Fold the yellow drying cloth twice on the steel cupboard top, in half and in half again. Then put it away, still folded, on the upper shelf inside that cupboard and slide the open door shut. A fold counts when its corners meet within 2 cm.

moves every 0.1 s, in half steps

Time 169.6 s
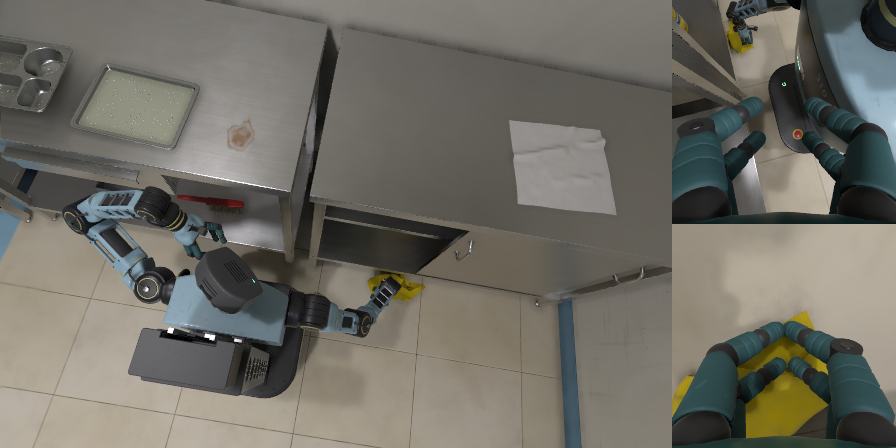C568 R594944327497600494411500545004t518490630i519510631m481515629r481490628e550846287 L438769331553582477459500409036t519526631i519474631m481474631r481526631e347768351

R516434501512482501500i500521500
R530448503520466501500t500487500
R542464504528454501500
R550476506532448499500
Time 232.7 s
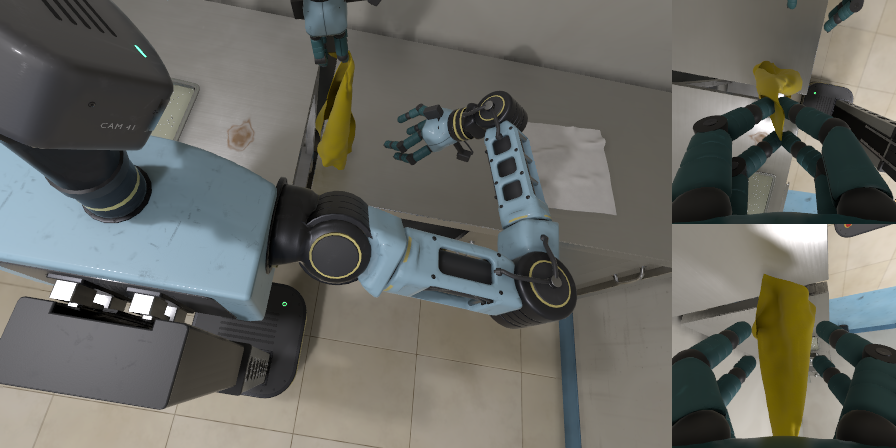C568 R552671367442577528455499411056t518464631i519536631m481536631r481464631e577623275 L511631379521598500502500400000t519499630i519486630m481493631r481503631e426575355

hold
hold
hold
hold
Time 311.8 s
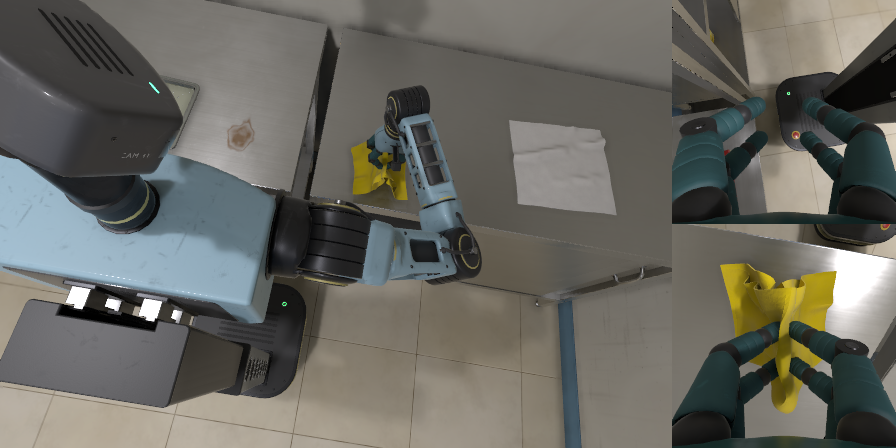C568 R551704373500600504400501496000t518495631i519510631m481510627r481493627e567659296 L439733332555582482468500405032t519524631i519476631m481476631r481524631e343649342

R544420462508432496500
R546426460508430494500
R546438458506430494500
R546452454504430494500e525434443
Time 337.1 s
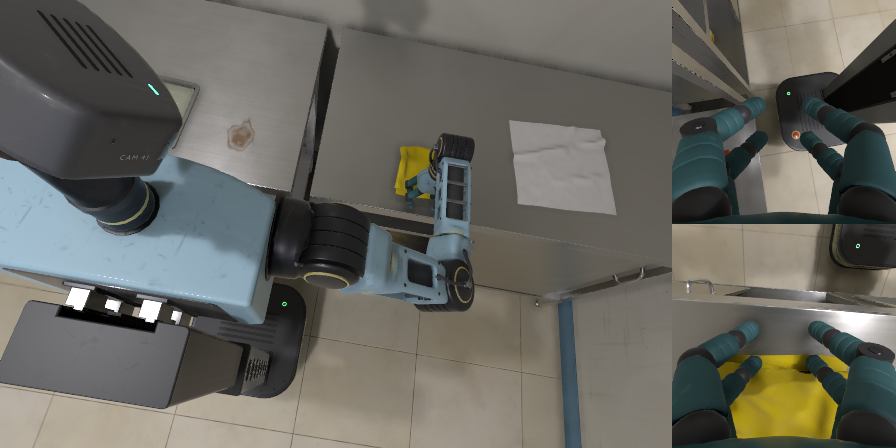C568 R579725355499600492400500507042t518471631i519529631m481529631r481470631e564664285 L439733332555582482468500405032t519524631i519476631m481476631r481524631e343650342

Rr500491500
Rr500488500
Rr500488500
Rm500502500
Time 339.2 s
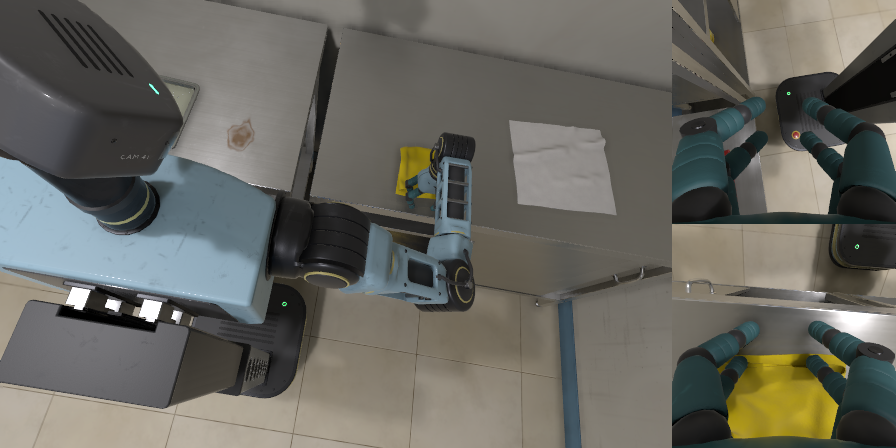C568 R579724355499600492400500507042t518471631i519529631m481530631r481455631e564664285 L439733332555582482468500405032t519524631i519476631m481476631r481524631e343650342

R530456499506500500500
R544460498508500498500
R552464500510502498500
R556468499510502498500
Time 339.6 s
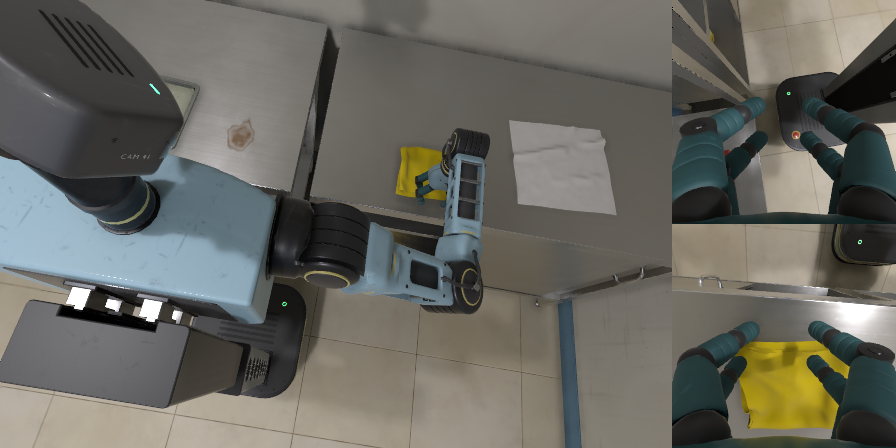C568 R585718355500600495400500507042t518471631i519529631m481530631r481455631e566661284 L439733331555582482468500405032t519524631i519476631m481476631r481524631e343650342

R554470499510502500500
R538478500508502500500
hold
R508492500
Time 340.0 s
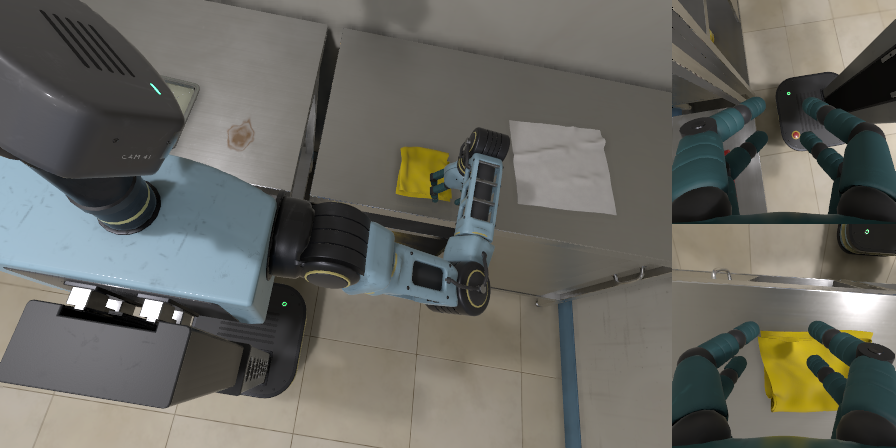C568 R592714356500600500400500508042t518471631i519529631m481530631r481455631e568659283 L439733332555582482468500405032t519524631i519476631m481476631r481524631e343650342

hold
hold
R498498498
R498498498500496500500t500496500i500504500m500503500r500512500
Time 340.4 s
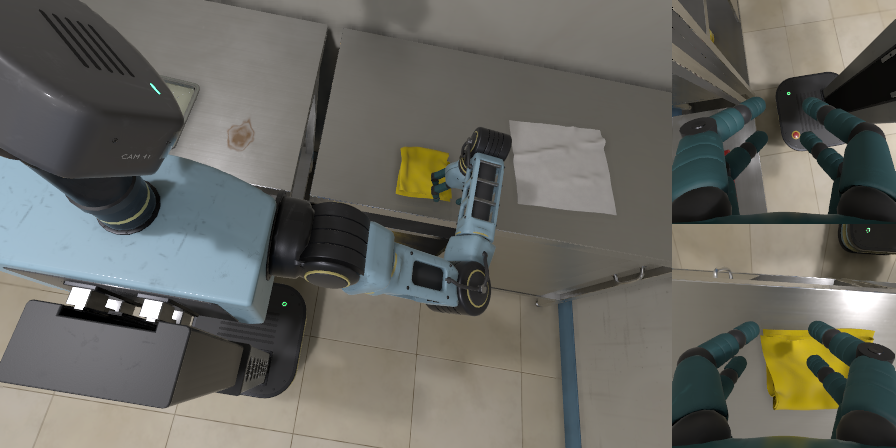C568 R593714356500600500400500508042t518471631i519529631m481530631r481455631e568659283 L439733332555582482468500405032t519524631i519476631m481476631r481524631e343650342

R496500504500478500500
R494500510500458500500
R493502518500436500500r500505500e507492518
R493500524500420500500e507490522
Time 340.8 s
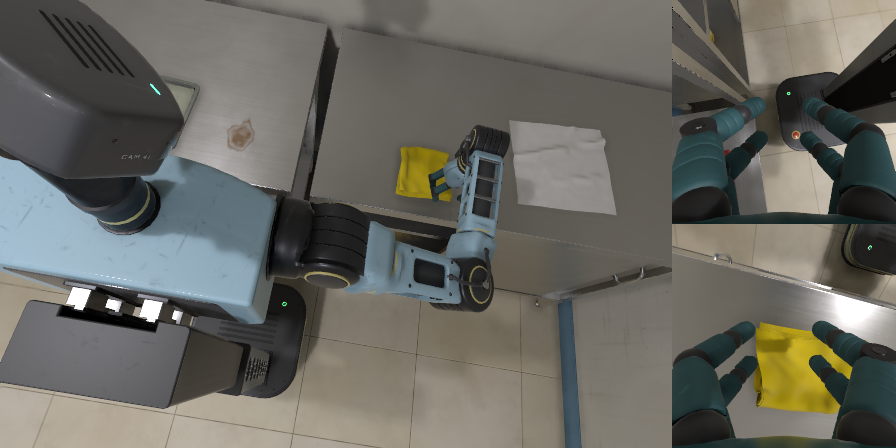C568 R592714358500600500401500485049t518467631i519533631m481533631r481466631e569658285 L439733331555582482468500405032t519524631i519476631m481476631r481524631e343650342

R493500526502410500500
R493500528502406500500
R493502526500406500500
R493502526500406500500
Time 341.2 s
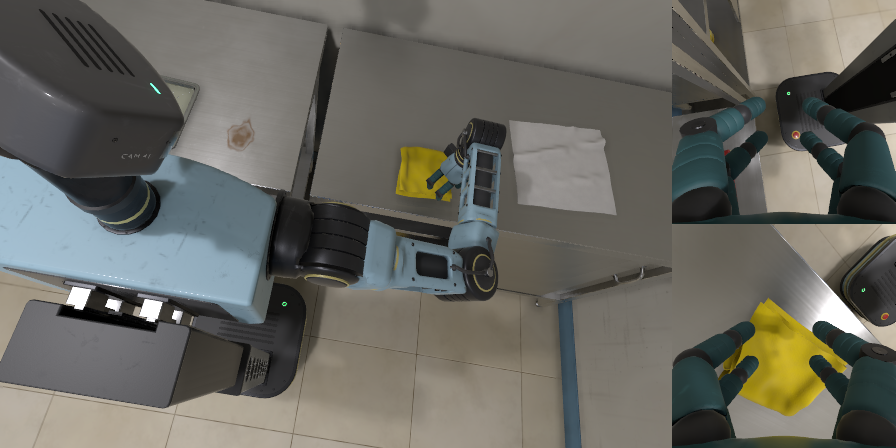C568 R591715362500600500420500440049t518467631i519533631m481533631r481467631e570656288 L439733331555582482468500405032t519524631i519476631m481476631r481524631e343650342

R493500528500406500500
R491502528502406500500
R491508530502406500500
R492516532502412500500
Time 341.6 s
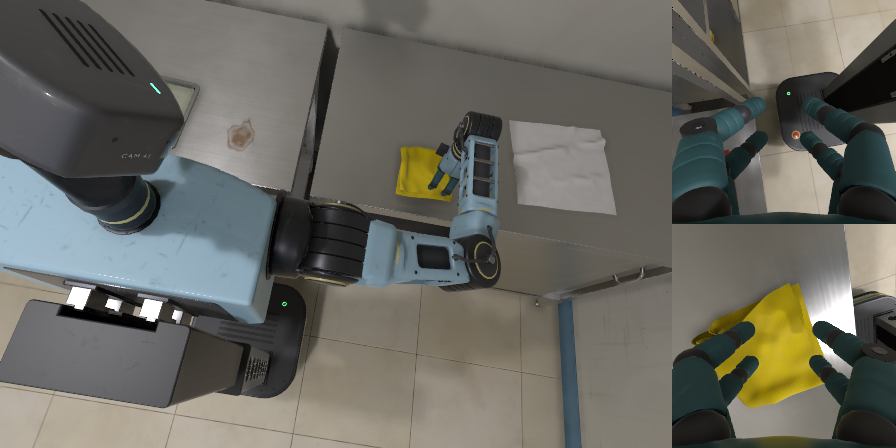C568 R590716367500600500460500408050t518467631i519533631m481533631r481467631e571654293 L439733332555582482468500405032t519524631i519476631m481476631r481524631e343650342

R492524532500424500500
R491526530500440500500
R493520522500462500500
R497510512502480500500
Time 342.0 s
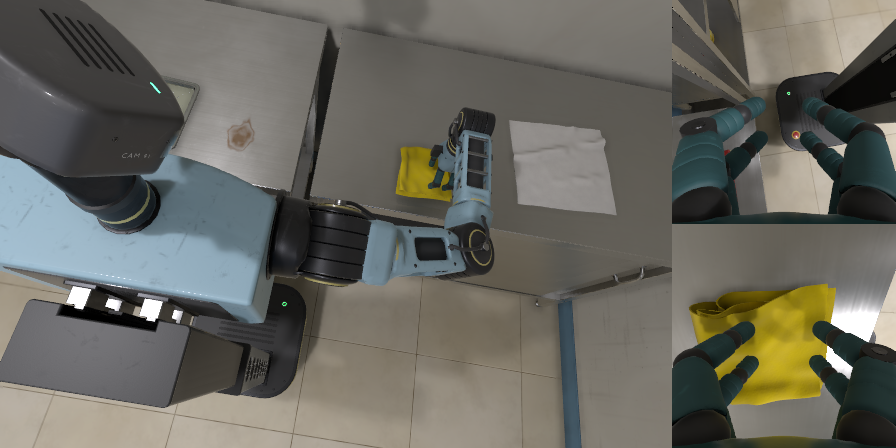C568 R589719372500600499490499400050t518467631i519533631m481533631r481467631e569655298 L439733332555582482468500405032t519524631i519476631m481476631r481524631e343650342

hold
hold
hold
hold
hold
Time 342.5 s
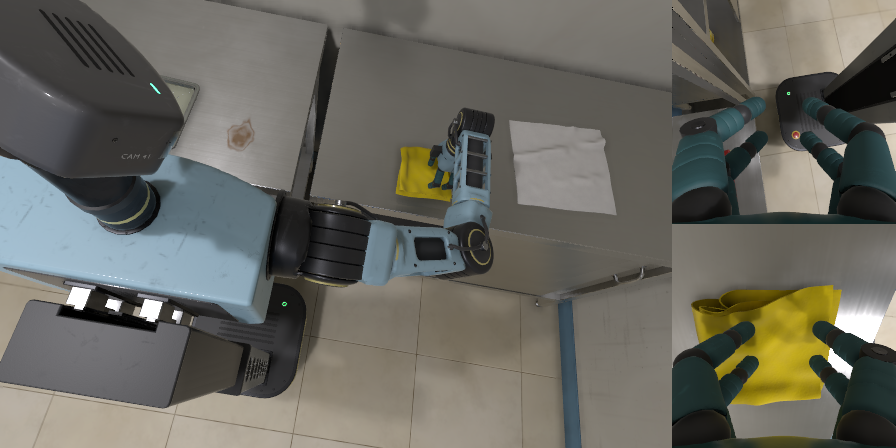C568 R589720372500600500492500400050t518467631i519533631m481533631r481467631e569655299 L439733331555582482468500405032t519524631i519476631m481476631r481524631e343650342

R498508496t500502500i500497500m500497500r500503500
R498516494t500507499i500491499m500490498r500510499e492512502
R498522494t500503500i500497500m500496500r500503500
R498524496t501500500i500500501m500501500
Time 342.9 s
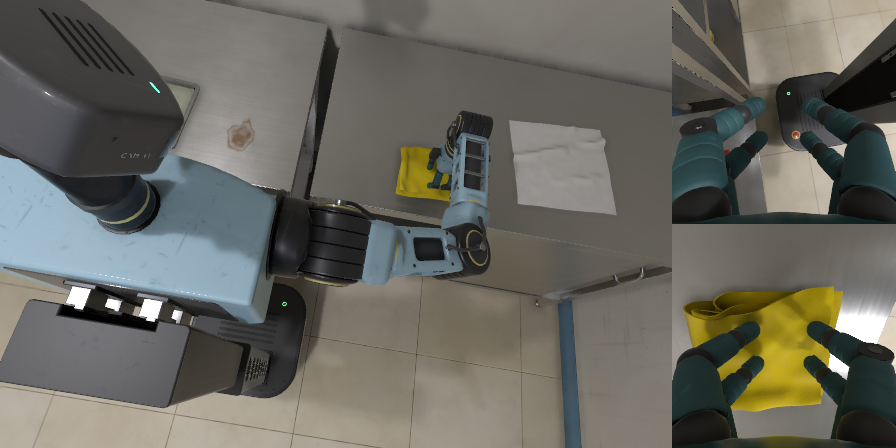C568 R589722372500600500492500400040t518471631i519528631m481527631r481472631e568657299 L439733332555582482468500405032t519524631i519476631m481476631r481524631e343649342

R498524498t500498501i500503501m500503501r500497501
R498520498t500499500
R498512498i500501500m500501500r500499500
hold
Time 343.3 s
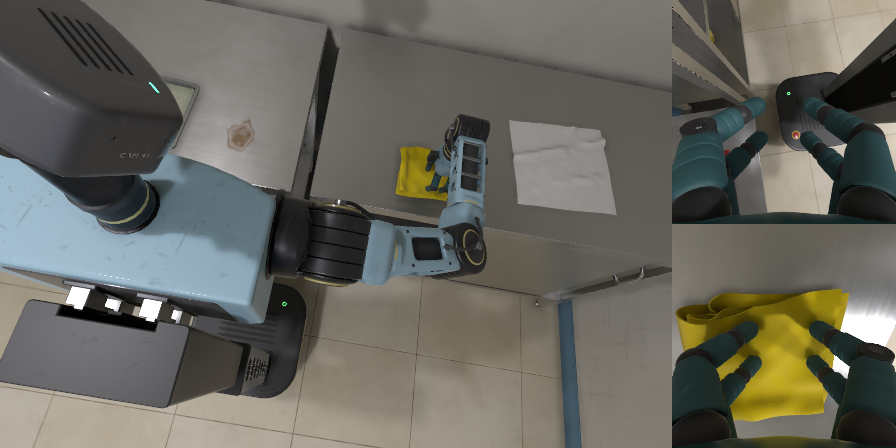C568 R589725372500600500492500400044t519470631i519530631m481530631r481470631e568658299 L439733331555582482468500405032t519524631i519476631m481476631r481524631e343649342

hold
Rt500499500i500501500m500501500
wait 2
R498504498496500500500i500502500
R498504498492500500500
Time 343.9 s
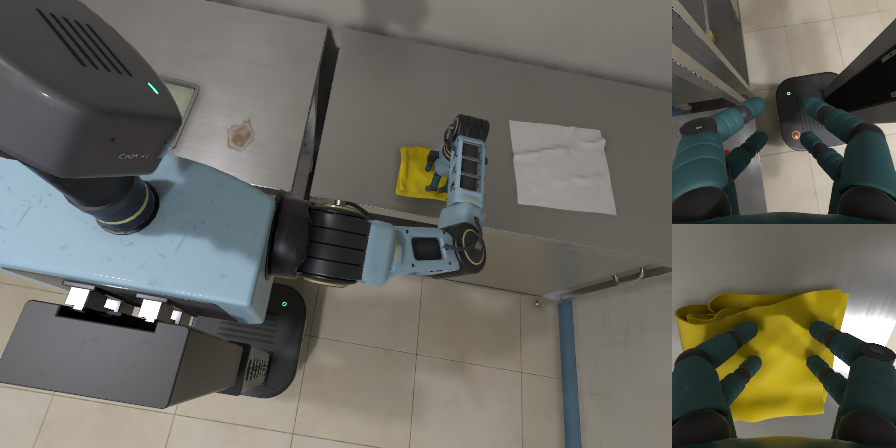C568 R589725372500600499492499400044t519470631i519530631m481530631r481470631e567658299 L439733331555582482468501405032t519524631i519476631m481476631r481524631e343649342

hold
hold
Rm500502500
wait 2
R500506498500500502500t499499501
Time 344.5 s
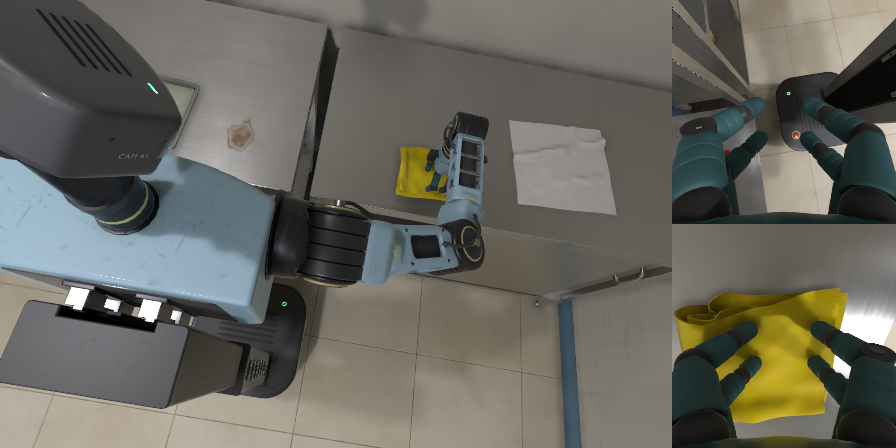C568 R589725372501600497492497400045t519470631i519531631m481531631r481470631e567658301 L439733331555582482468500405032t519524631i519476631m481476631r481524631e343649342

R500508496502500502500
Rm500500501r500499501
R498508496
hold
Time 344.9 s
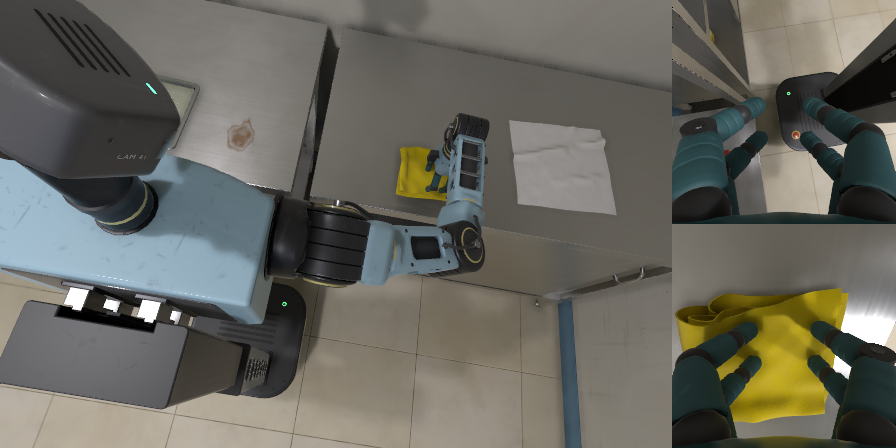C568 R589725372500600499492499400045t518470631i519531631m481531631r481470631e567658300 L439733331555582482468501405032t519524631i519476631m481476631r481524631e343649342

hold
Ri500493501m500491500
hold
Ri500492500m500491499
Ri500494500
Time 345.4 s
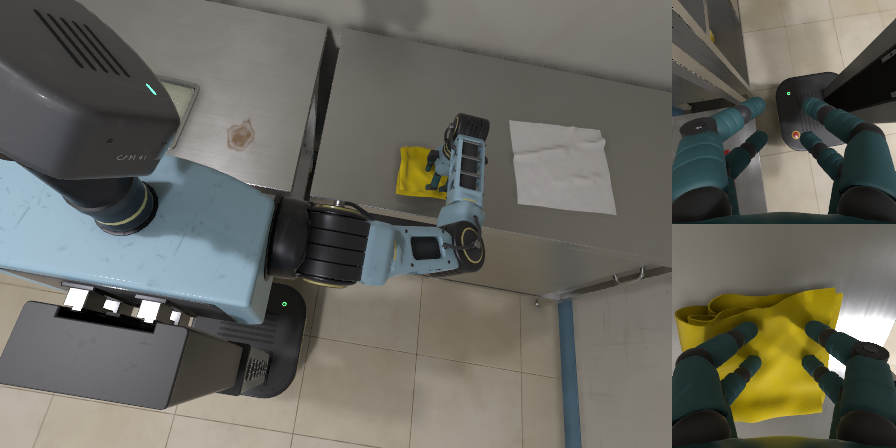C568 R589725372500600499492499400040t518469631i519525632m481524631r481469632e567658300 L439733331555582482468501405032t519524631i519476631m481476631r481524631e343649342

hold
Rm500498500
hold
hold
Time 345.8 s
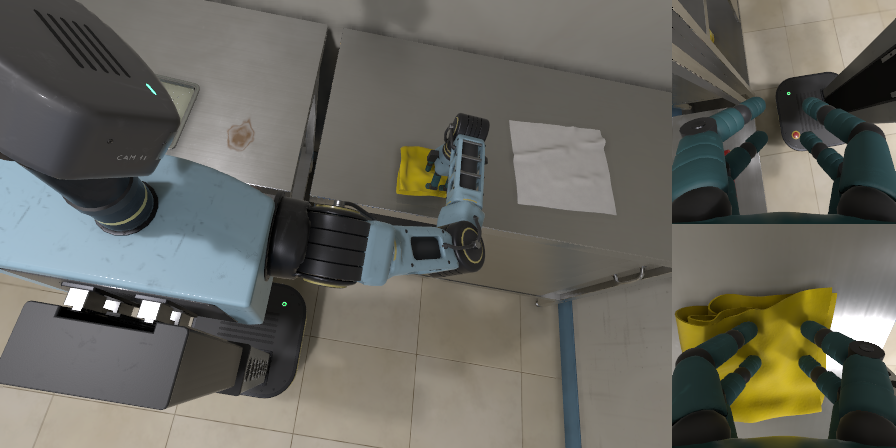C568 R589725372500600499492499400037t518469631i519522631m481522631r481469632e567658300 L439733331555582482468501405032t519524631i519476631m481476631r481524631e343649342

hold
hold
Rt500510500i500493500m500493500r500509500
hold
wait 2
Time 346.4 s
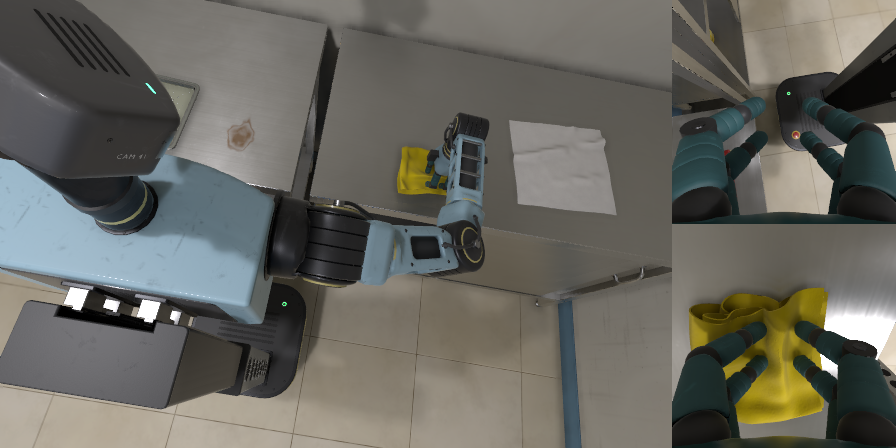C568 R589725372500600499492499400023t518478631i519517631m481516631r481477632e567658300 L439733331555582482468500405032t519524631i519476631m481476631r481524631e343649342

Rr500503499
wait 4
R500508498498500500500
R500508498496500500500
hold
R498510498496500502500
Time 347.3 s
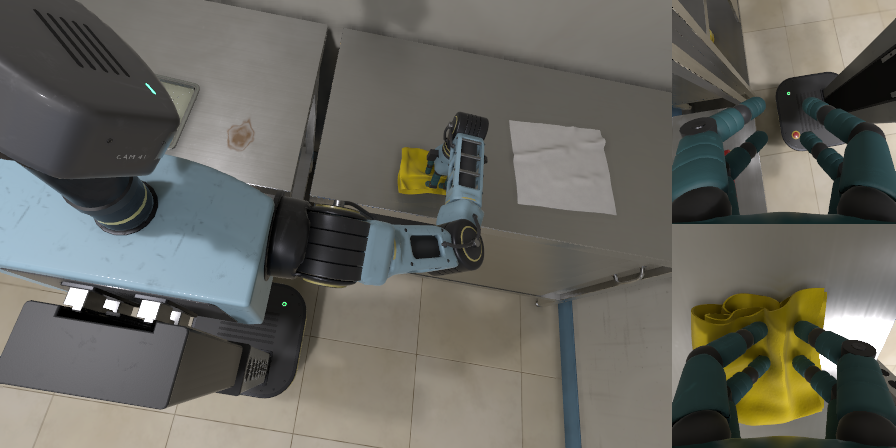C568 R589725372501600497492498400022t518478631i519516631m481516631r481478631e567658301 L439733331555582482468501405032t519524631i519476631m481476631r481524631e343649342

hold
hold
hold
hold
R500508496t500505500i500494499m500495500r500504500
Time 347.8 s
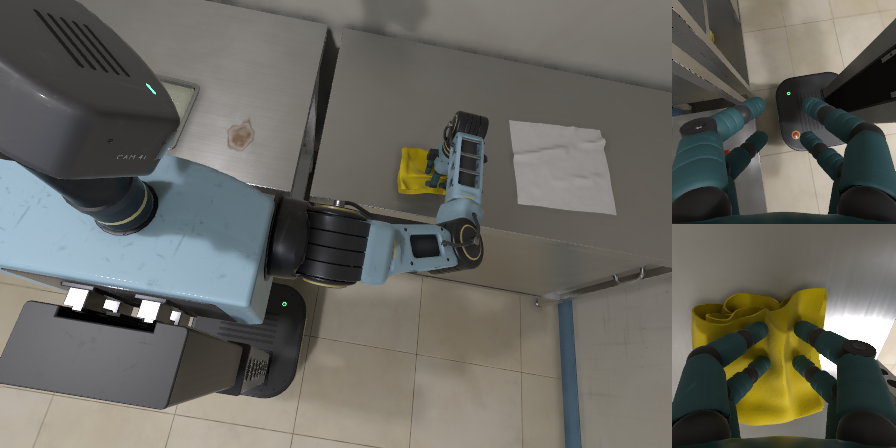C568 R589725372501600497492497400021t518479631i519516631m481516631r481479631e567658302 L439733331555582482468501405032t519524631i519476631m481476631r481524631e343649342

hold
Rt500505500i500494500m500495500r500504500
Rt500503500i500495500m500495500r500504500
Rt501500500i500495500m500494500r500505500
Ri500498500m500494500r500505500
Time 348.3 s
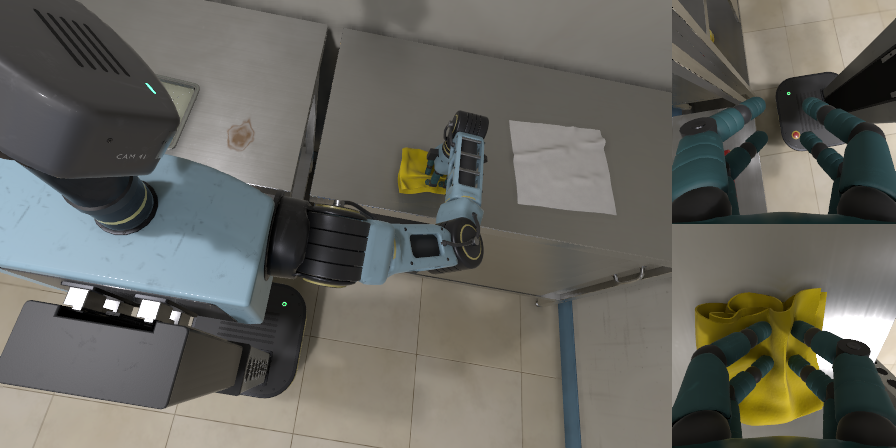C568 R589725372500600497492497400015t518481631i519513632m481511632r481482631e567658302 L439733331555582482468501405032t519524631i519476631m481476631r481524631e343649342

R500510496i500499499m500493499r500505500
Rt500501500m500493499r500506500
Rm500498499r500507499
Rt500508497i500488495m500487494r500513495
Rt500515494i500477489m500476487r500523489
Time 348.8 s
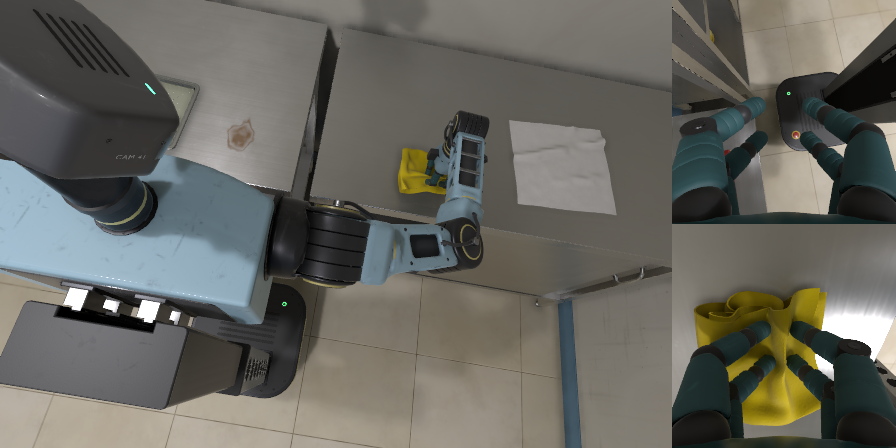C568 R589725372500600497492497400013t519482631i519512631m481509632r481484632e567658302 L439733331555582482468501405032t519524631i519476631m481476631r481524631e343649342

Rt500520491i500470483m500468480r500531483
Rm500470481
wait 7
R500504496
R500500496500500500500
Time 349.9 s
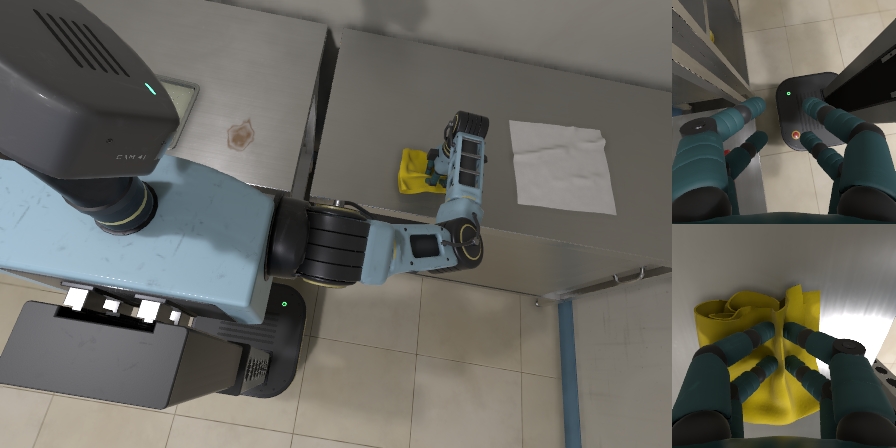C568 R589725372500600496492496400004t519486629i519506629m481507631r481487631e567658302 L439733331555582482468501405032t519524631i519476631m481476631r481524631e343649342

R500490496502500500500
R500482496
R500474496504500500500
R500468496504500500500i500477486
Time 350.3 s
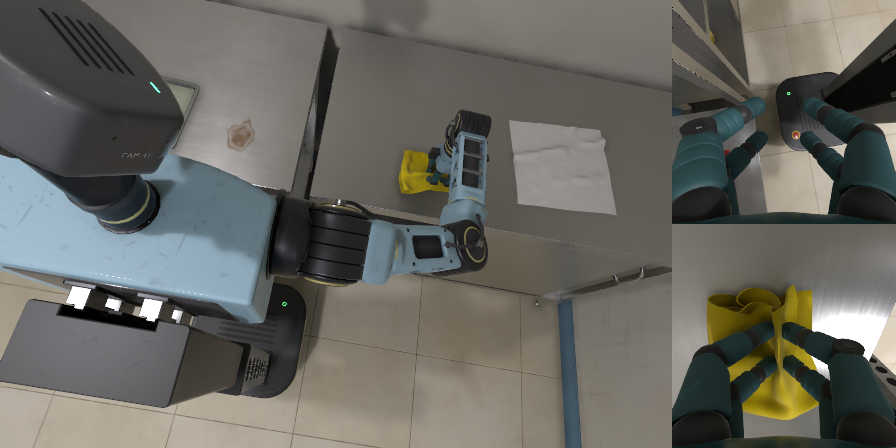C568 R589722372500600498492498400003t519486629i519505628m481505631r481487631e568657300 L439733332555582482468500405032t519524631i519476631m481476631r481524631e343649342

R498468496504500500500
R498472498504500500500
R498480498
hold
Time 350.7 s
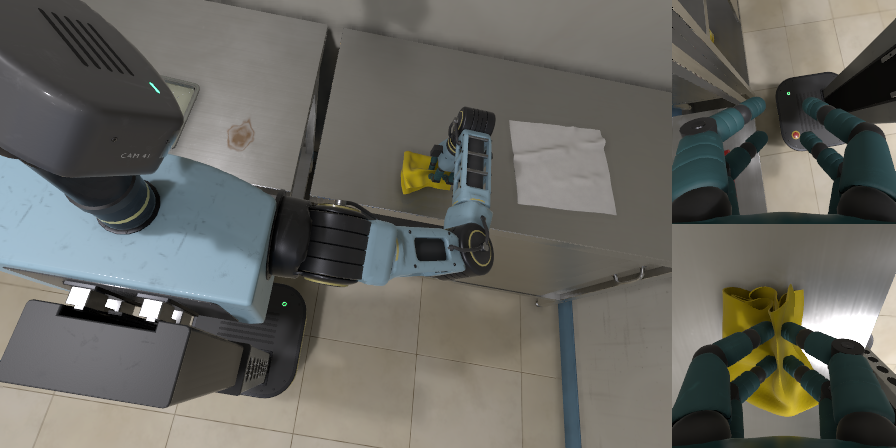C568 R589718372500600500492500400003t519485630i519505628m481505631r481487631e569655298 L439733331555582482468500405032t519524631i519476631m481476631r481524631e343649342

hold
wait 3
R498490498
R498482498
R498472498
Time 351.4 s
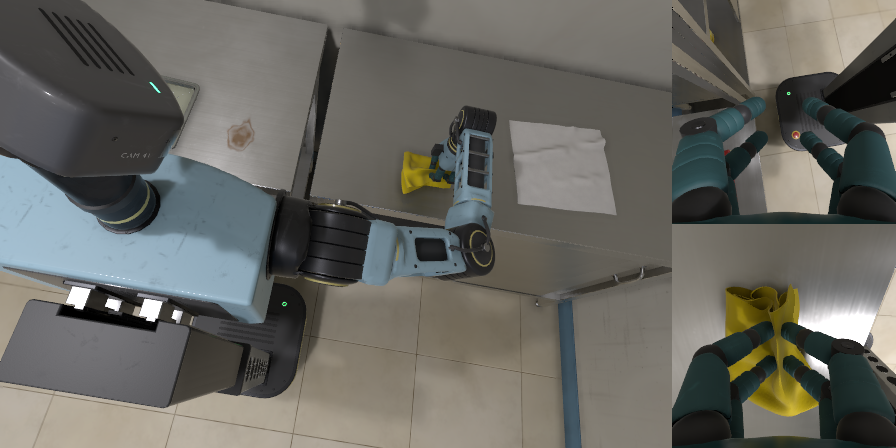C568 R589717372500600500492500400003t519485630i519504628m481505631r481487631e570655298 L439733332555582482468500405032t519524631i519476631m481476631r481524631e343649342

R498466498
R498464498
R498466498
R498476498
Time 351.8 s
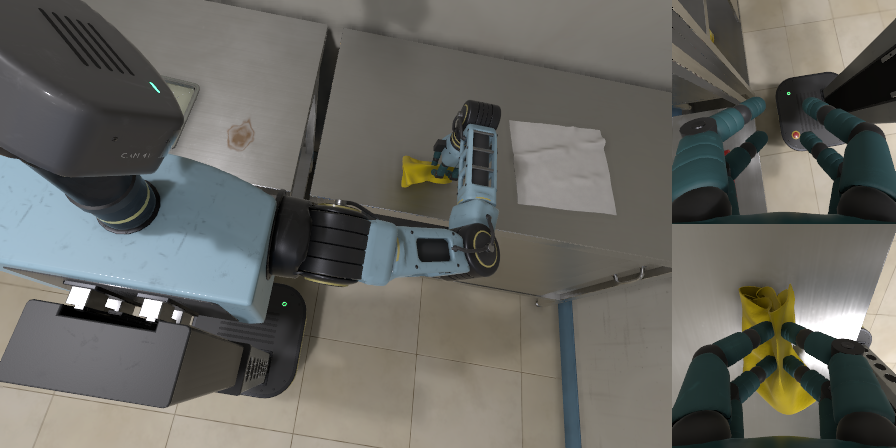C568 R589712372500600500492500400003t519485630i519504628m481505631r481487631e571653297 L439733331555582482468500405032t519524631i519476631m481476631r481524631e343649342

hold
hold
hold
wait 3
R498504494
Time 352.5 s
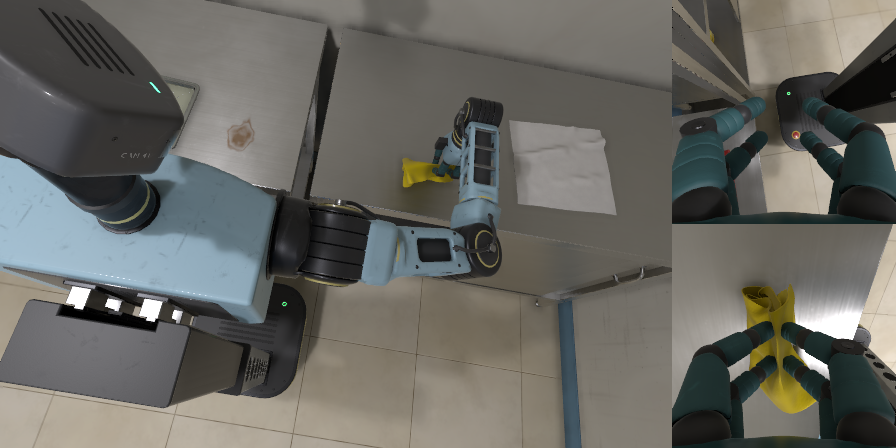C568 R589711372500600500492500400003t519485630i519504628m481505631r481487631e571652297 L439733332555582482468500405032t519524631i519476631m481476631r481524631e343649342

R500512492
R500522492
R500528494
R500532500
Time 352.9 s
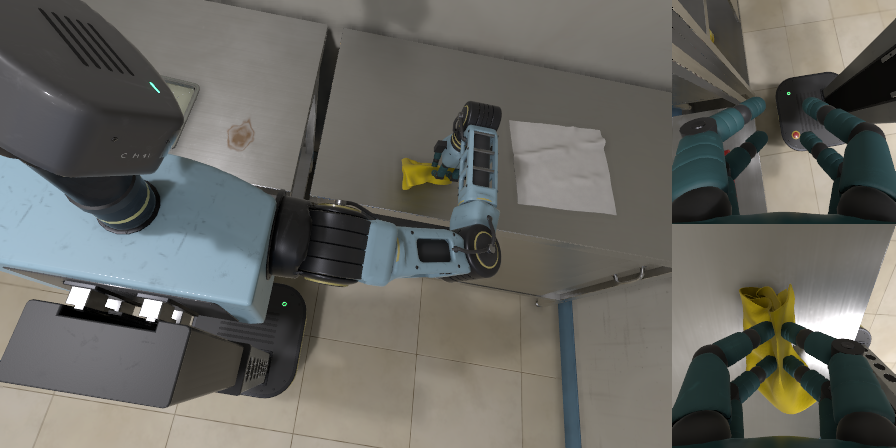C568 R589713371500600500492500400003t519485630i519505628m481505631r481487631e571653297 L439733331555582482468500405032t519524631i519476631m481476631r481524631e343649342

R502532508
R503530516
R505528520
R503526520
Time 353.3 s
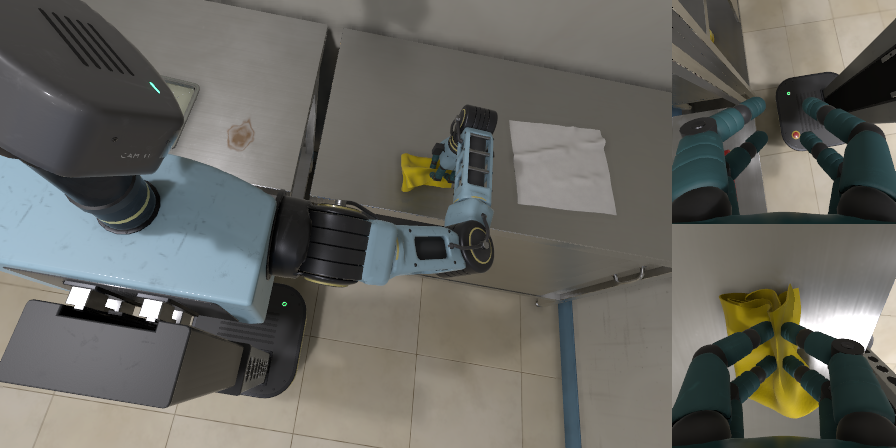C568 R590719373500600500492499400003t519485630i519505628m481505631r481487631e569655300 L439733332555582482468500405032t519524631i519476631m481476631r481524631e343649342

R503526520
R501524516
R501522512
hold
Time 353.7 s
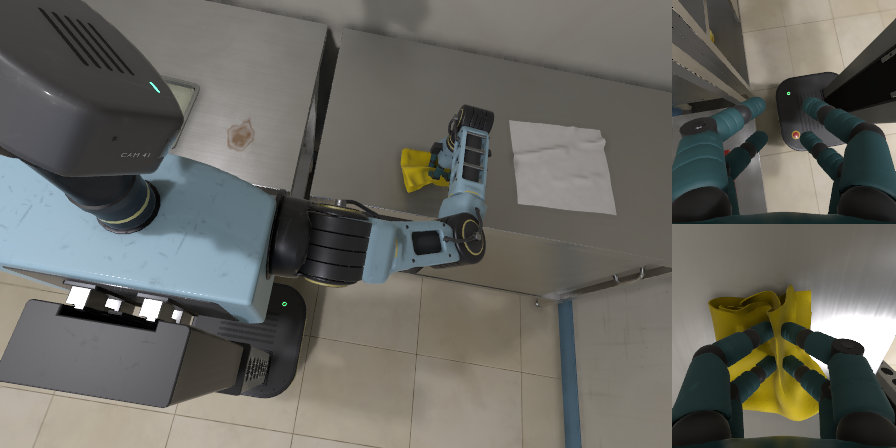C568 R591722376500600500492500400003t519485629i519505628m481505631r481487631e567657304 L439733332555582482468500405032t519524631i519476631m481476631r481524631e343649342

R498508502
hold
hold
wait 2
R500496498
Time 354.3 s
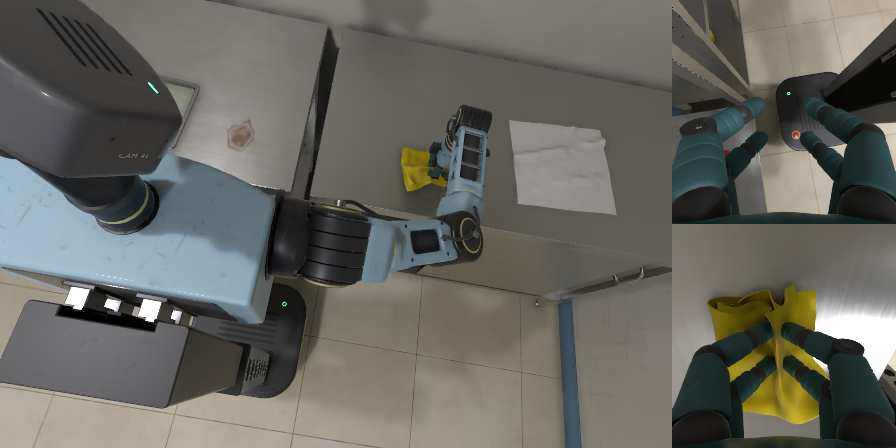C568 R590723377500600500492500400003t519485630i519504628m481505630r481486631e567657305 L439733331555582482468500405032t519524631i519476631m481476631r481524631e343649342

R500492498
R500492498
hold
hold
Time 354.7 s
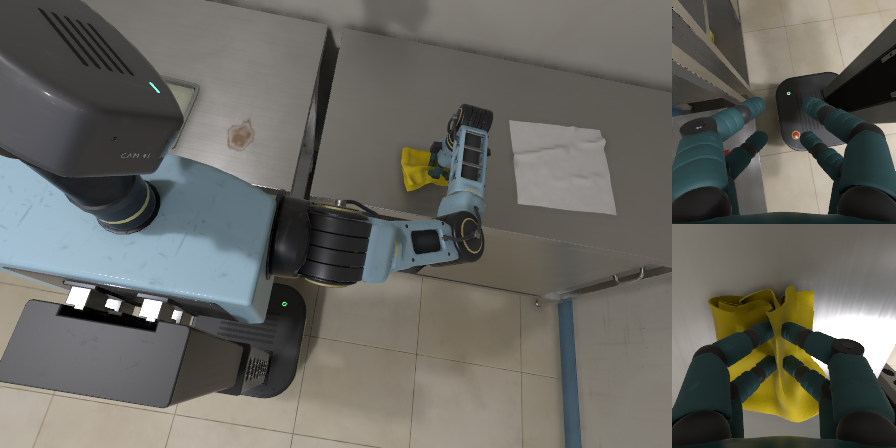C568 R591722377500600500492500400003t519485630i519505628m481505631r481487631e567657304 L439733332555582482468500405032t519524631i519476631m481476631r481524631e343649342

hold
Rt500499500i500497499m500490494r500509496
Rt500484502i500508501m500505499r500492501
Ri500508502
Rt500484501i500509502m500506500r500492501
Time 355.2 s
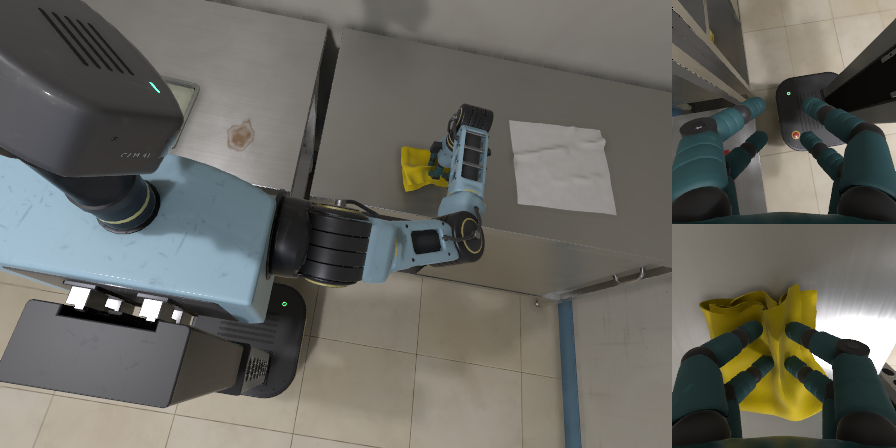C568 R591722377500600500492500400022t519472631i519510630m481509630r481481631e567657304 L439733332555582482468500405032t519524631i519476631m481476631r481524631e343649342

Rt500489500i500509502m500508501r500492500
Ri500509502m500509502r500492501
Ri500509501m500509501r500492500
Ri500508501m500509501r500492500
